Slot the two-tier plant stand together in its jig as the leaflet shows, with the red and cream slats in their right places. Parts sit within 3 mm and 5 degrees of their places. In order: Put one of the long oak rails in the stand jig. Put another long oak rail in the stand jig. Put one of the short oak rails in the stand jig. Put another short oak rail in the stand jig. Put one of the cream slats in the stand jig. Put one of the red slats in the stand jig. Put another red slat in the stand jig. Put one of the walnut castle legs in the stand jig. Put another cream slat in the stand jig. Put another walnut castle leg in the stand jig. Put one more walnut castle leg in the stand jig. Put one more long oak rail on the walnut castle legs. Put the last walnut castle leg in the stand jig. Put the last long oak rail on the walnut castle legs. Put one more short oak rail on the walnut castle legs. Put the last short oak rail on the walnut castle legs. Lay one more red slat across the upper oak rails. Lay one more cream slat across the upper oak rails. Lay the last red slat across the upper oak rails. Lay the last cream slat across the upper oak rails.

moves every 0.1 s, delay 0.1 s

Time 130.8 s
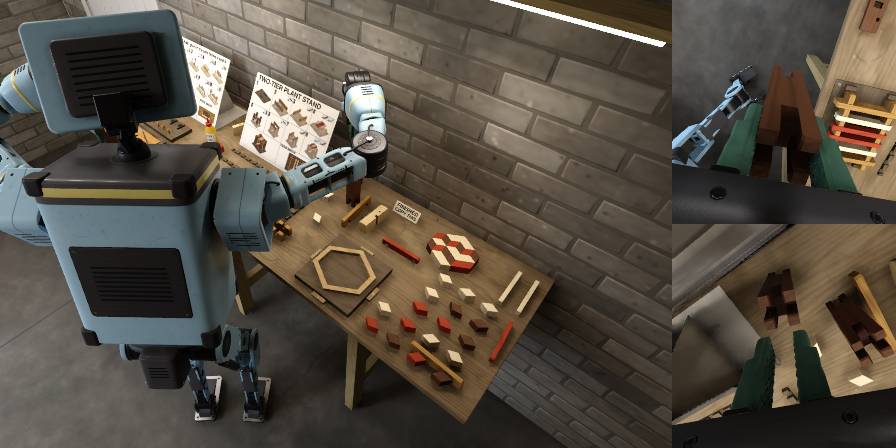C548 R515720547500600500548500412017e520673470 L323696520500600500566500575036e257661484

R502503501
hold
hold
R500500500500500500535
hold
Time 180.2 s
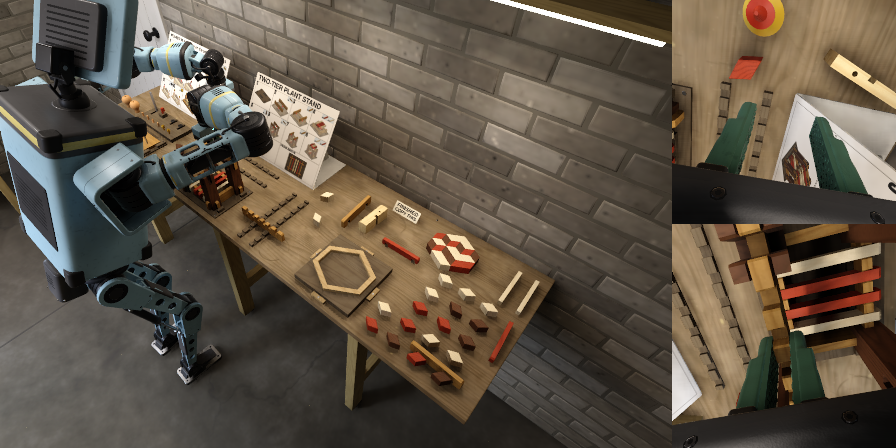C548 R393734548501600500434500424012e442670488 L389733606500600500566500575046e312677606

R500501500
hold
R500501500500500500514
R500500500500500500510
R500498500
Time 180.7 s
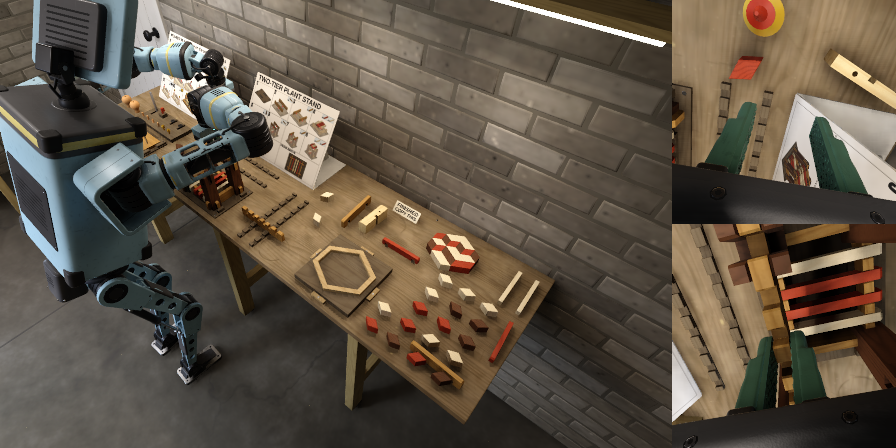C548 R394734548501600500434501425020e442671488 L389733606500600500566500575046e312677606

hold
R501497500
R501488499
R502476497
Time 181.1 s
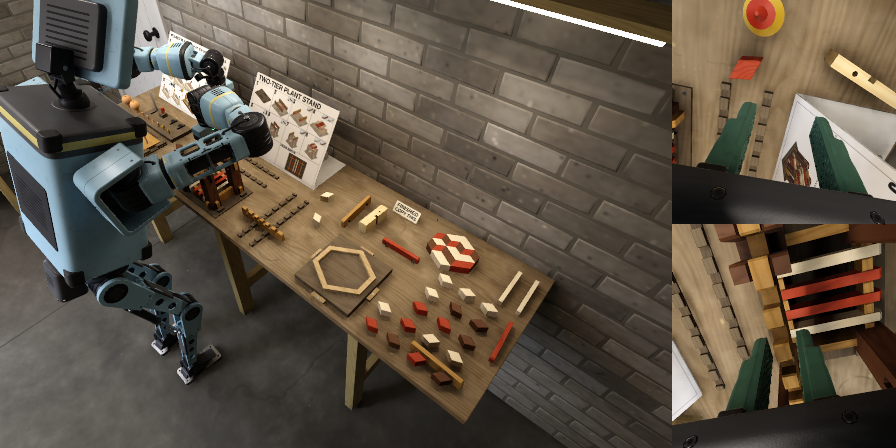C548 R394734548501600500434501425022e442670488 L389733606500600500566500575046e312677606

R509470487
R517472475e511483470
R525483465
R530495459
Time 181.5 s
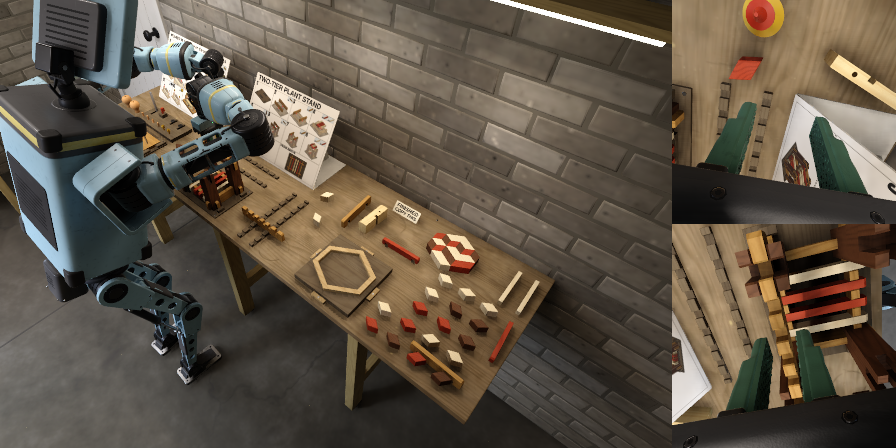C548 R397723542501600500434501425022e444665481 L389733606500600500566500575046e312677606

R532503457 L500501500
R533504459
R532508460
R530512460e505509447
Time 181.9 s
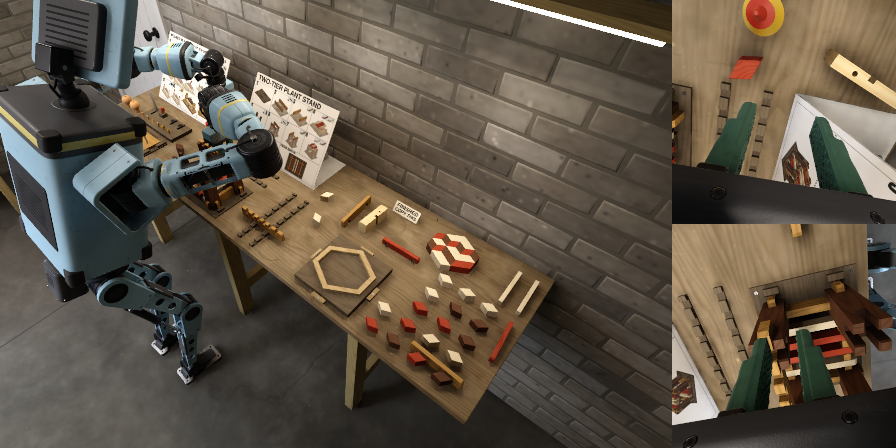C548 R411722525501600500434501425022e451667459 L389733606500600500566500575046e312677605

R531515459
R533517459
R532520460
R529523463
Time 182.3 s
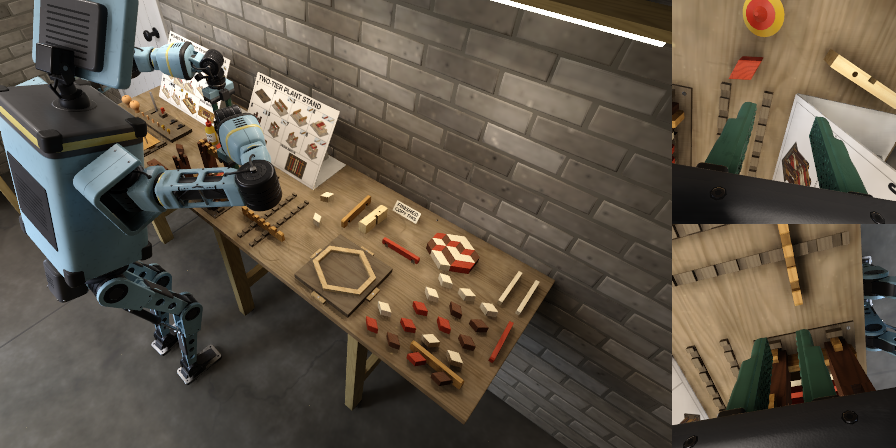C548 R425728507501600500434501425022e452672435 L389733606500600500566500575046e312677606

R524526468
R518527474
R511524483
R507519492500500500500
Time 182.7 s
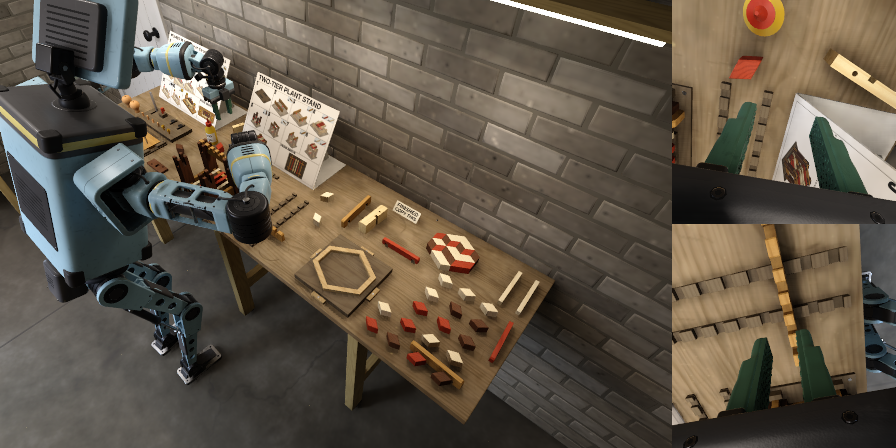C548 R435739493501600500434500425022e448679417 L389733606500600500566500575046e312677606

R503511497
R501504499
hold
hold
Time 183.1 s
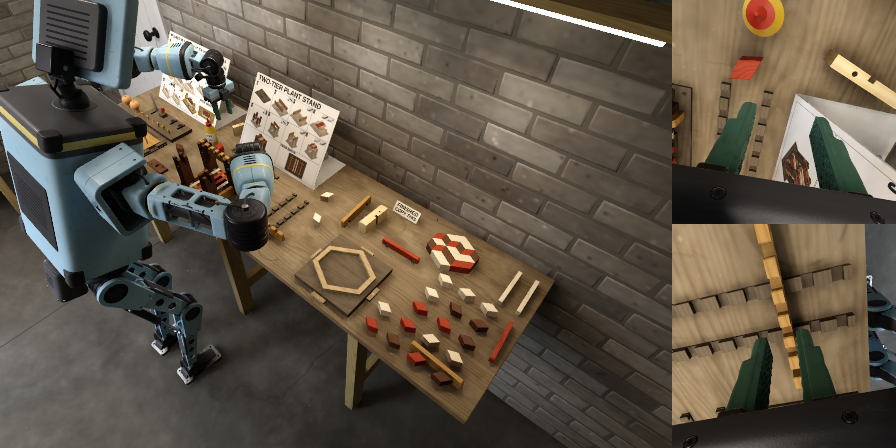C548 R437744491501600500434500424022e447681415 L389733606500600500566500575046e312677606

R498511502
R497522503
R497528503500501501500e503504508
R497528502
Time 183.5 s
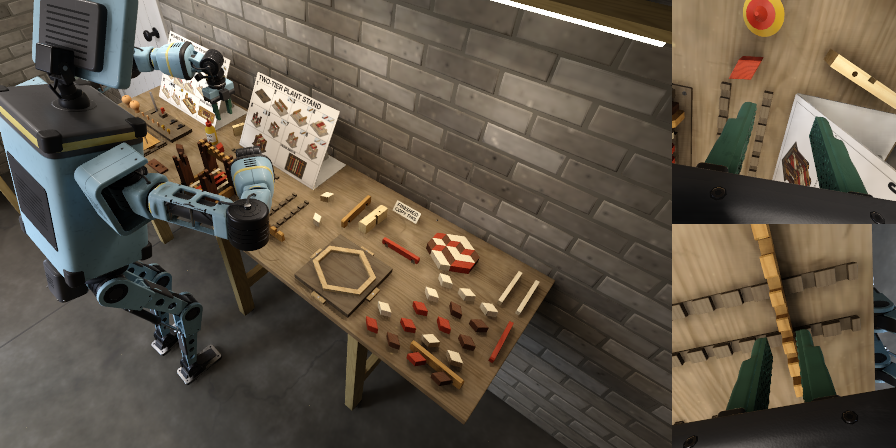C548 R436750491500600500434500425022e447682416 L389733606500600500566500575046e312677606

R499526501
R499524501
R500519501
R500514500
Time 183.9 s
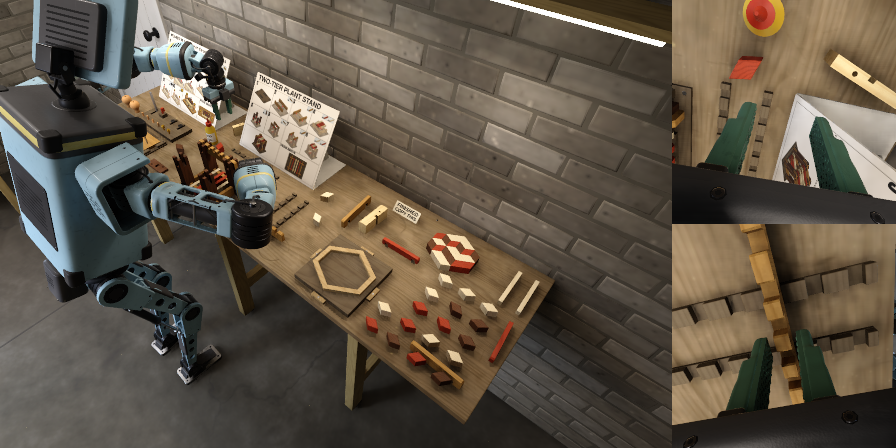C548 R436761492500600500434500425022e448684419 L389733606500600500566500575046e312677606

R500507500
R500502500
hold
hold
R501489500
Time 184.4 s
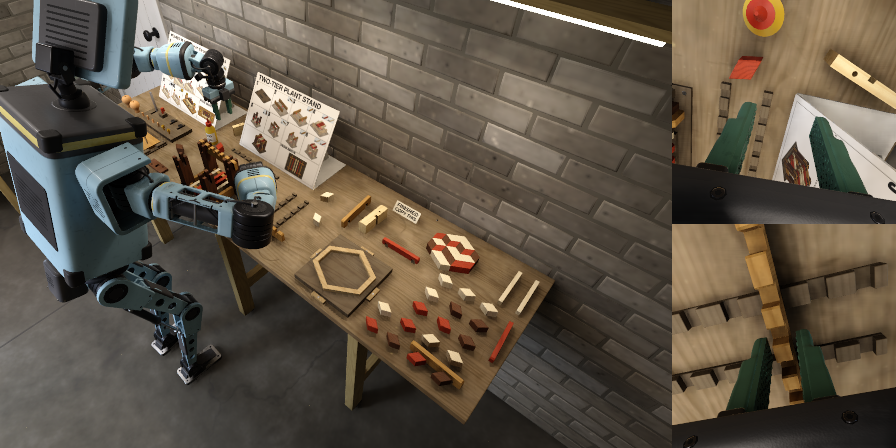C548 R436764492500600500434500425022e449685420 L389733606500600500566500575046e312677606

R502476499
R502468499
R500467499
R499472499
